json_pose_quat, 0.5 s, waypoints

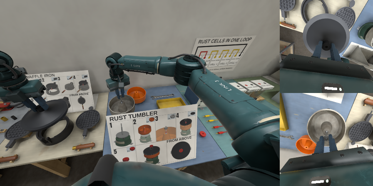R 554 -34 222, 1 0 -100, -32 95 0, 16. L 497 306 289, 1 0 -100, -1 -100 0, 27. Base. Head -16 41. Camera 110 -23 615, 73 -21 -66, -27 -96 0
{"right": {"position": [0.554, -0.034, 0.222], "rotation": [0.004, -0.163, 0.987, -0.001], "gripper": 0.016}, "left": {"position": [0.497, 0.306, 0.289], "rotation": [0.002, 1.000, -0.003, 0.005], "gripper": 0.027}, "base": [0.000, 0.000, 0.000], "head": [-0.278, 0.715]}

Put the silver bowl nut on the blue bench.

{"right": {"position": [0.545, -0.051, 0.293], "rotation": [0.004, -0.104, 0.995, -0.001], "gripper": 0.000}, "left": {"gripper": 0.001}, "head": [-0.278, 0.713]}
